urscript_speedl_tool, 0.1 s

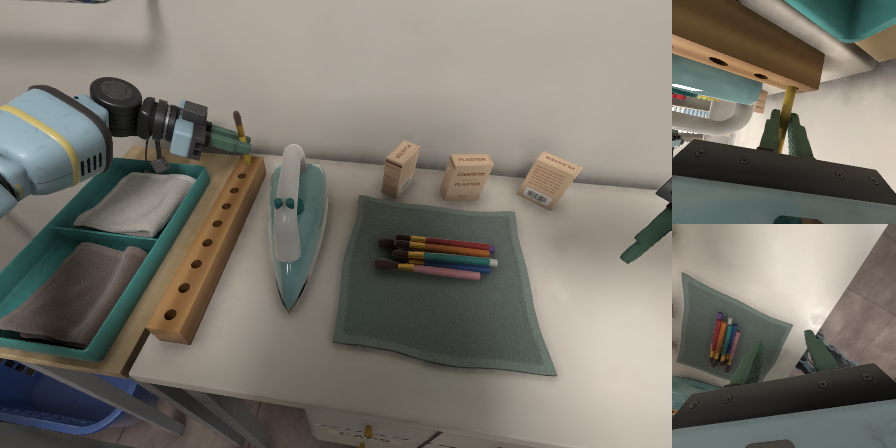R 327 271 172, 0 100 0, 49 0 -87, 56. L -179 371 532, 86 47 19, -21 0 98, 13. Base. Head 9 49. Camera 1282, 0 75 66, 100 0 0

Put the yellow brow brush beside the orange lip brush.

speedl(in_tool([0.000, 0.000, 0.000, 0.00, 0.00, 0.00]), a=5) # right
rq_move(125) # right
speedl(in_tool([0.000, 0.000, 0.000, 0.00, 0.00, 0.00]), a=5) # left
rq_move(239) # left
set_base([0.000, 0.000, 0.00])
set_head([0.00, 0.00])
